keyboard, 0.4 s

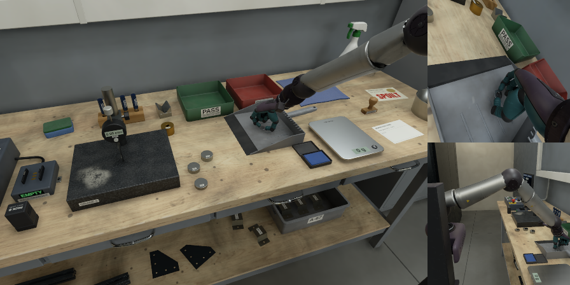R 186 596 804, 0 100 0, -79 0 61, 9, tips 17 29 107, 18 63 108, 6 44 70, -10 41 62, -22 40 56. Camera 603, 0 64 77, 100 0 0

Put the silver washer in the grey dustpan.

> f2 x2
